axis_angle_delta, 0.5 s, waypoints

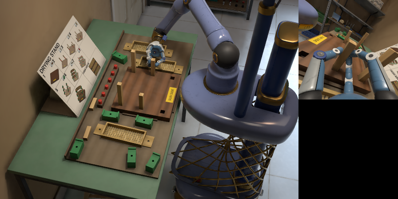R 415 -42 110, -18 98 0, 98 18 1, 14, tips 0 -23 147, 8 7 143, -8 7 143. Base. Camera -87 1312 1420, 24 -63 -74, -93 -36 0

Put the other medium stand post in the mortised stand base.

position: 0.0 0.0 -1.2; rotation: -0.84 -0.32 -0.43 0.1; gripper: 0.0; thumb: 0.0 2.0 -1.0; index: 0.2 -1.2 -0.2; middle: -0.2 -1.4 -0.3
base: 0.0 0.0 0.0
